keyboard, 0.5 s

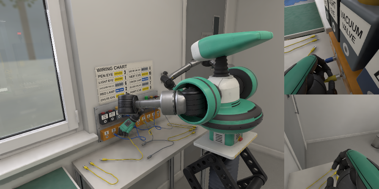R 238 384 1276, -6 85 53, 99 0 10, 10, tips 17 29 106, 17 65 108, 6 43 74, -10 40 66, -21 39 59. L -159 583 1106, -22 88 43, 69 -18 70, 1, tips 16 -35 106, 18 -57 108, 6 -45 63, -10 -43 56, -22 -42 51. Base. Camera 666, -1 27 96, 100 5 0

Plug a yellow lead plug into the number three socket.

L> a3 w3 x1
